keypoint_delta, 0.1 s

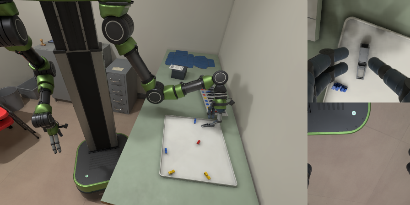R -565 824 621, 7 99 -13, 33 -15 -93, 126, tips 0 -75 146, 12 74 147, -12 74 147. L 354 605 634, 0 100 5, 12 5 -99, 26, tips 0 21 146, 12 -22 147, -12 -22 147. Base. Camera 1476, 2 62 79, 100 -3 0

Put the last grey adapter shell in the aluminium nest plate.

R500500500t500500500i500500500m500500500 L500502496500500504501501495t500497499i500503499m500503499 B500500500
